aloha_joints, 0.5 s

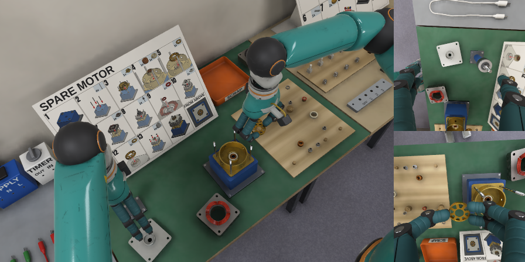R joints 123 60 -67 101 105 -101 -5, 494 -114 141, 0 0 -100, 24 97 0, 26, tips 0 -23 130, 12 19 131, -12 21 131. L joints 127 63 -73 73 -78 105 26, 597 223 172, -1 0 -100, 97 -26 -1, 126, tips 0 75 146, 12 -74 147, -12 -74 146. Torso joints 357. Base. Camera 277 262 778, 44 -36 -82, -75 -65 -11
[2.215, 1.092, -1.277, 1.276, -1.362, 1.832, 0.456, 1.00, 0.000, 0.075, 0.146, 0.012, -0.074, 0.147, -0.012, -0.074, 0.146, 2.147, 1.046, -1.161, 1.757, 1.833, -1.768, -0.095, 0.20, 0.000, -0.023, 0.130, 0.012, 0.019, 0.131, -0.012, 0.021, 0.131, 0.357, 0.000, 0.000, 0.000]

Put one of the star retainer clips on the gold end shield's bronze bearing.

[2.218, 1.092, -1.276, 1.275, -1.361, 1.834, 0.456, 1.00, 0.000, 0.075, 0.146, 0.012, -0.074, 0.147, -0.012, -0.074, 0.147, 2.168, 0.830, -1.231, 1.569, 1.758, -1.715, -0.090, 0.09, 0.000, -0.019, 0.128, 0.012, 0.016, 0.130, -0.012, 0.017, 0.130, 0.356, 0.000, 0.000, 0.000]
